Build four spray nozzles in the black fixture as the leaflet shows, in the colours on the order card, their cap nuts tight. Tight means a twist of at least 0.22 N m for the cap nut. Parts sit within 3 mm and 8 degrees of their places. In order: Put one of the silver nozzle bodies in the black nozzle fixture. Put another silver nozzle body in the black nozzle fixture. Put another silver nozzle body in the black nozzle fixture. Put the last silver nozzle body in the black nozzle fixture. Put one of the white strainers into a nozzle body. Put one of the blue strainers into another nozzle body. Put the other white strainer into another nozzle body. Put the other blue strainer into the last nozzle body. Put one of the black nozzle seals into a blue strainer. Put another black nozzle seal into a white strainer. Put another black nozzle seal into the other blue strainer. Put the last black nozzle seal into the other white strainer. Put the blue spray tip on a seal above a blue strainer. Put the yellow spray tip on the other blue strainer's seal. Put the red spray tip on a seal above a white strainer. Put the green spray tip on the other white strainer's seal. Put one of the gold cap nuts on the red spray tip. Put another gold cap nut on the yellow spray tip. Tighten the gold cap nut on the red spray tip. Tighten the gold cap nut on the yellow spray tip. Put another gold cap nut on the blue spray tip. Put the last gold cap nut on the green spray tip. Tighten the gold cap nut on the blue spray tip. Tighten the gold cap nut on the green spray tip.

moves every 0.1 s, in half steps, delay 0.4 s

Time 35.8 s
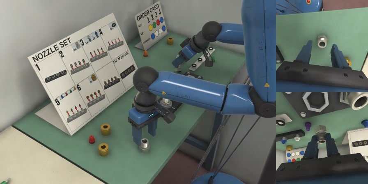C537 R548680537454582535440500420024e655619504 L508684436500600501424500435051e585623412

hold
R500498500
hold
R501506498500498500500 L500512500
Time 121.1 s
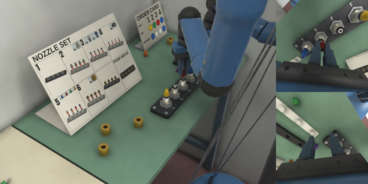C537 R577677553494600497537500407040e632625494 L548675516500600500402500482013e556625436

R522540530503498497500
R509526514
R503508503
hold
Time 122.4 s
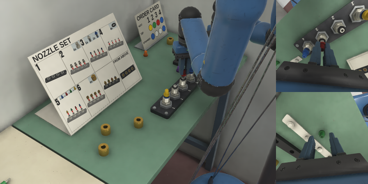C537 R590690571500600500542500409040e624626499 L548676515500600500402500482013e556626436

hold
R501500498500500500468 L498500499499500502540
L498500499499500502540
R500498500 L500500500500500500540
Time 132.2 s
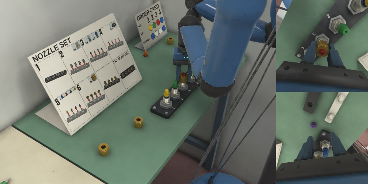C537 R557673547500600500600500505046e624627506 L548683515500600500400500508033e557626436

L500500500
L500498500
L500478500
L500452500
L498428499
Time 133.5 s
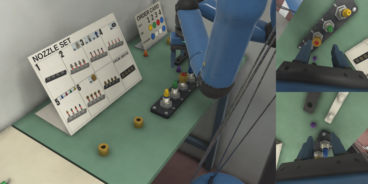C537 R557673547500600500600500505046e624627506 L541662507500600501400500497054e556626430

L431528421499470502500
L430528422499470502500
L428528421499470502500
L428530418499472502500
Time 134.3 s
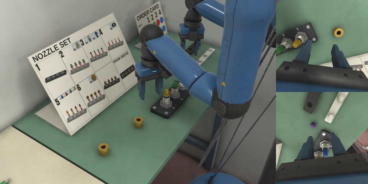C537 R557673547500600500600500505046e624627506 L510674472501600500411501455054e564626415

L428528421499472502500
L428526421497470503500
L431526421497472503500
L441522434499476502500
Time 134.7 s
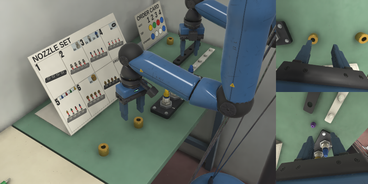C537 R557673547500600500600500505046e624627506 L494680454501600501423501436054e564627418

L457516452499482502500
L476510473499490502500
hold
hold
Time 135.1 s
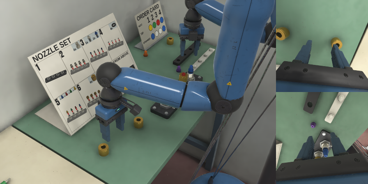C537 R557673547500600500600500505046e624627506 L479686437501600500438501422054e556627421

hold
L500510500
L500522500
L500526500
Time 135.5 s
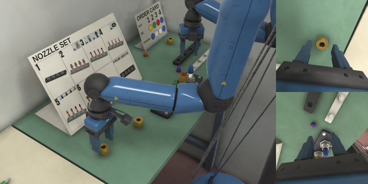C537 R557673547500600500600500505046e624627506 L475687433501600500443500418054e554627421

L500526500
L500524500
L501520498
L501512498
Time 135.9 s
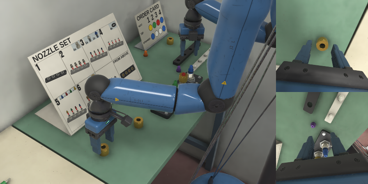C537 R557673547500600500600500505046e624627506 L475690433500600500443500418054e554627421

hold
hold
hold
L500500500500500500470
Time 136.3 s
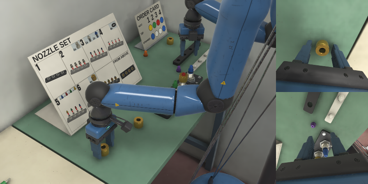C537 R557673547500600500600500505046e624627506 L475696433500600500443500418054e553627421

hold
hold
L500498500
hold
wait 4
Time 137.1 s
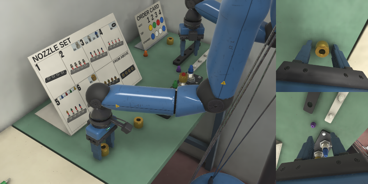C537 R557673547500600500600500505046e624627506 L475696433500600500443500418054e553627421

hold
R498492496500498500500 L505492504
R496482489500492500500 L512476513
R494482479500484500500 L529466531
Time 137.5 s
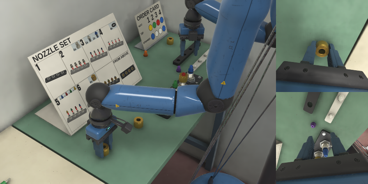C537 R557673547500600500600500505046e624627506 L475696433500600500443500418033e553627421

R492490469500476500500 L550464549
R492496461500470500500 L563466561
R490500457500468500500 L567468567
R487500457500466500500 L567468567
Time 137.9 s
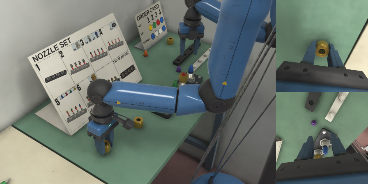C537 R556670545500600500599500511046e624627506 L478691436500600500443500418033e557627421

R487500457497466500500 L567468567
R489500458497468500500 L567468567
R489500458500468500500 L565468568
R489500455500466500500 L567468567
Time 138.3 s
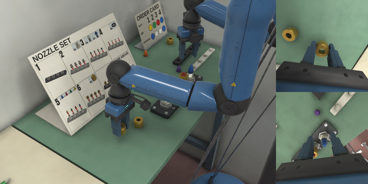C537 R554670535500600501594499535046e626627507 L492684450500600499443499418033e565627417

R489500455499466502500 L567466567
R489500458499468502500 L568466568
R490500460498468499500 L567466569
R491504465498474499500 L565468568
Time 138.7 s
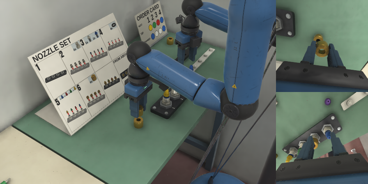C537 R551670526501600501582499558046e627627507 L507677465500600499443499418033e567626413

R491512476499482502500 L564470567
R495518488499486502500 L552486556
R501524496500486500500 L533512535
R501530498500486500500 L517520517
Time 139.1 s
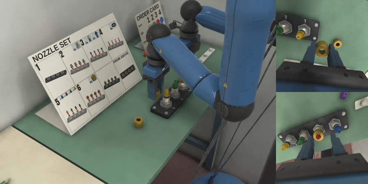C537 R549670517501600500566499575046e626627508 L522670480500600499443499418033e563626413

R500536500500482500500 L506510505
R500536500500480500500
R500530500500484500500
R500518500499490502500 L500500500
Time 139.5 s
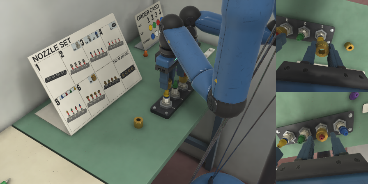C537 R548676515500600500557500582046e627627509 L530670488500600500443500418033e560627416

hold
R503502500
hold
hold
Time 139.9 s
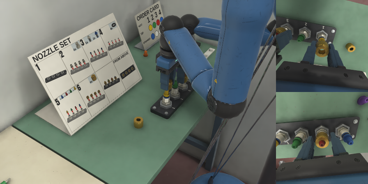C537 R548682515500600500547500588046e627627508 L530670488500600500443500418033e560627416

L500508500
L502518501
L502524501
L500524500
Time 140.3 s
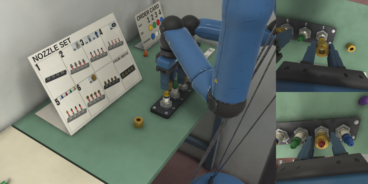C537 R548683515500600500547500588046e628626508 L530671488500600500443500418033e560627416

L500526500
L500530500
L500532500
L500528500
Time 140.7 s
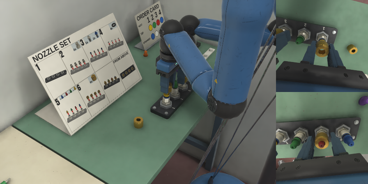C537 R548683515500600500547500588046e628626508 L530676488500600500443500418033e560627415

L500514500
hold
hold
R500500500500500500478
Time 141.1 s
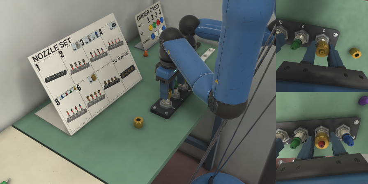C537 R548683515500600500547500588046e628626508 L530682489500600500443500418033e560627415

hold
hold
R500498500
hold
hold
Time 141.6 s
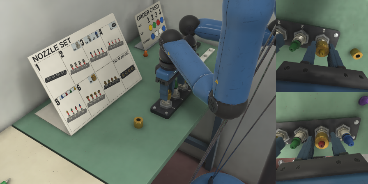C537 R548683515500600500547500588041e628626508 L530682489500600500443500418033e560627415

R497498500500524500500 L500502500500524500500
R497498500501570498500 L500502500500568500500
R499498502501600498500 L500502500500598500500
R500500500502608501500 L500502500500606500500
R500500500502608501500 L500502500500608500500
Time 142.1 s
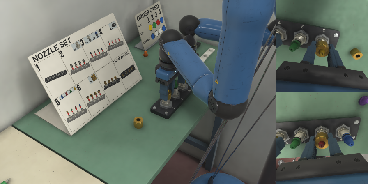C537 R548683515500600500549500587033e628627508 L530682489500600500441500419033e560627415

R499498502500608500500 L500502500500608500500
R499498502500610500500 L500502500500608500500
R500498500501610498500 L500502500500608500500
R500498500501610498500 L502502501500608500500
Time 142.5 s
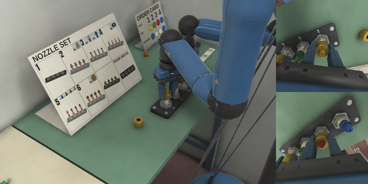C537 R548683515500600500595500531033e628626508 L530683489500600500403500478033e560627415

R500498500500610500500 L502502501500608500500
R502500501500608500500 L501502498500608500500
R502500501500608500500 L501502498501608498500
R500498500500610500500 L503502500498606499500
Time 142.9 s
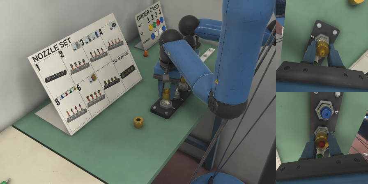C537 R548683515500600500587500450033e628627509 L530683489500600500417500556033e560627415

R500498500501610498500 L503502500500608500500
R500498500501608498500 L501502498501608498500
R501498498500610500500 L501502498498608499500
R501498498500586500500 L501502498498584499500
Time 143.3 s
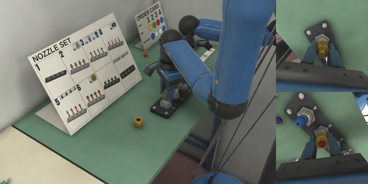C537 R548683515500600500522500402033e628626508 L530683489500600500484500599033e560627415

R501498498500540500500 L501502498500540500500
hold
hold
L500498500500500500500
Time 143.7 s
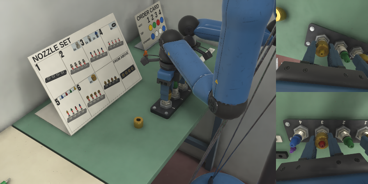C537 R548683515500600500439500421033e628627509 L530683489500600500563500578033e560627415

hold
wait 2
R501498498498500499514 L500500500500500500514
R501498498498500499509 L501500498500500500509
hold
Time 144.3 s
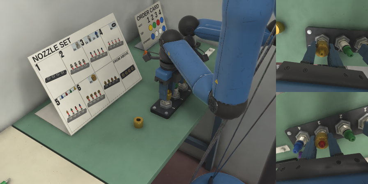C537 R548683515500600501436501423033e628627509 L530683489500600500566500575033e561627415

hold
R500500500
hold
R500500500499496502500 L500500500500498500500
R500500500499462502500 L500500500500464500500
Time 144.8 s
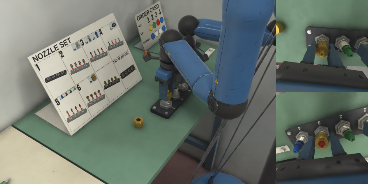C537 R548683515501600500436501423042e627627509 L530683489500600500566500575044e561627415

R500500500500420500500 L500500500500418500500
R500500500500398500500 L500500500500396500500
R500500500500392500500 L500500500500392500500
R500500500500390500500 L500500500500390500500
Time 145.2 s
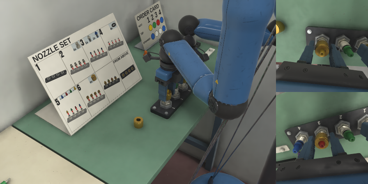C537 R548683515500600500446500416042e628627508 L530683489500600500557500582042e561627415

R500498500500390500500 L500500500500390500500
R500498500500390500500 L500500500500392500500
R500500500500390500500 L500500500500392500500
R500500500500392500500 L500500500500390500500
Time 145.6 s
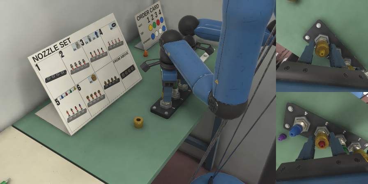C537 R548683515500600500534500406042e627627509 L530683488500600500469500595042e561627415

R500500500500392500500 L500498500500390500500
R500500500500390500500 L500498500500392500500
R501500498499390502500 L500500500500392500500
R501500498499392502500 L500500500500390500500
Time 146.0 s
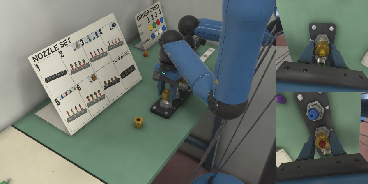C537 R548683515500600500588500453042e627627509 L530683489500600500414500550042e561627415

R502500501500392500500 L500500500500390500500
R500498500500390500500 L500500500500392500500
R500498500500394500500 L500500500500394500500
R500500500500428500500 L500500500500428500500
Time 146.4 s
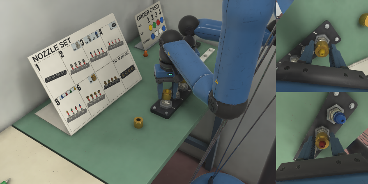C537 R548683515500600500594500534042e628626508 L530683488500600500405500469042e560627415

R500500500500472500500 L500500500500472500500
hold
hold
R500500500500502500482 L500498500500502500482
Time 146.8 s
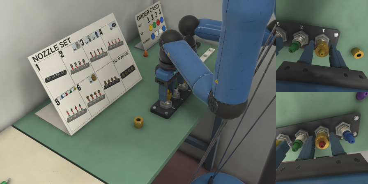C537 R548683515500600500548500588042e628627509 L530683489500600500448500414042e560627415

hold
hold
hold
hold
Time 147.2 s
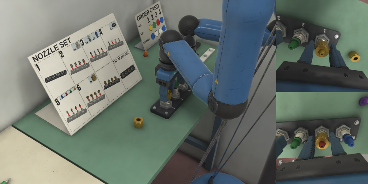C537 R548683515500600500547500588042e628627508 L530683489500600500450500413042e560627415

hold
R500500500500502500500 L500500500500502500500
R500500500500536500500 L500500500500538500500
R500500500500582500500 L500500500500582500500
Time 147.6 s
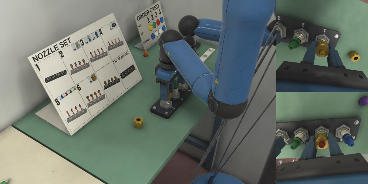C537 R548683515500600500547500588033e628627509 L530683489500600500450500413033e560627415

R500500500500604500500 L500500500500604500500
R500500500500608500500 L500500500500608500500
R500500500501610498500 L500500500500608500500
R500500500501610498500 L500500500500610500500
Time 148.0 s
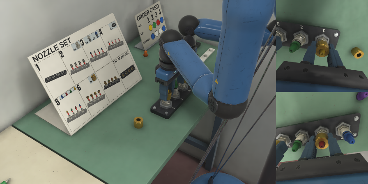C537 R548683515500600500571500570033e628627508 L530683489500600500426500433033e560627415

R500500500500608500500 L500500500500610500500
R500500500500608500500 L500500500500608500500
R500500500500610500500 L500500500498608499500
R498500499501610498500 L500500500498610499500
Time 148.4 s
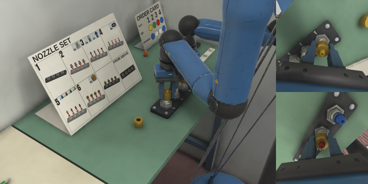C537 R548683515500600500600500494033e628627508 L530683489500600500400500509033e560627415

R498500499501610498500 L500500500500610500500
R500500500500610500500 L498500499500610500500
R500500500500608500500 L498500499500610500500
R500500500500608500500 L500500500500608500500
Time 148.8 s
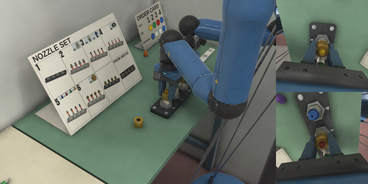C537 R548683515500600500554500416033e628627509 L530683489500600500449500586033e560627415

R500500500500610500500 L500500500500608500500
R500500500500608500500 L500500500500606500500
R500500500500572500500 L500500500500572500500
R500500500500526500500 L500500500500528500500
